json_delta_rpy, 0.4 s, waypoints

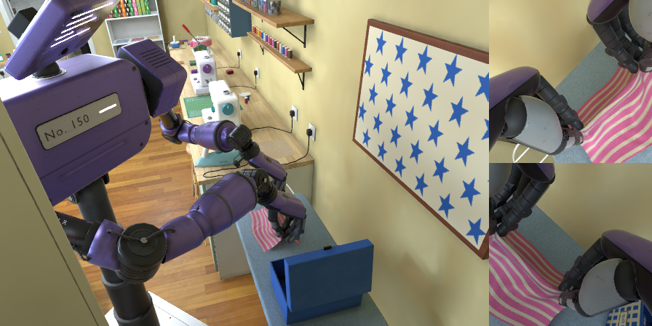R 556 415 955, -6 -8 -99, 60 79 -10, 0, tips 26 73 218, 38 95 220, 7 90 220, -22 88 213, -49 91 191. L 414 570 955, -7 -10 -99, -87 -48 11, 0, tips 27 -70 219, 38 -92 221, 8 -87 218, -22 -88 213, -48 -91 191. Camera 1003 -496 1944, -47 70 -54, 85 52 -6

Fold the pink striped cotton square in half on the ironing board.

{"right": {"position": {"x": 4.4, "y": -35.3, "z": 66.3}, "rotation": {"roll": -8.4, "pitch": 6.5, "yaw": 1.4}, "thumb": {"thumb_x": 3.7, "thumb_y": 34.7, "thumb_z": -14.5}, "index": {"index_x": -1.9, "index_y": -19.2, "index_z": -7.3}, "middle": {"middle_x": 1.1, "middle_y": -10.5, "middle_z": -4.8}, "ring": {"ring_x": 0.0, "ring_y": 0.6, "ring_z": 0.0}}, "left": {"position": {"x": 2.3, "y": -39.7, "z": 65.2}, "rotation": {"roll": -6.8, "pitch": 7.9, "yaw": 0.0}, "thumb": {"thumb_x": 3.4, "thumb_y": -38.7, "thumb_z": -15.6}, "index": {"index_x": -3.2, "index_y": 22.8, "index_z": -9.1}, "middle": {"middle_x": 0.6, "middle_y": 8.4, "middle_z": -4.4}, "little": {"little_x": 0.1, "little_y": 0.0, "little_z": 0.0}}}
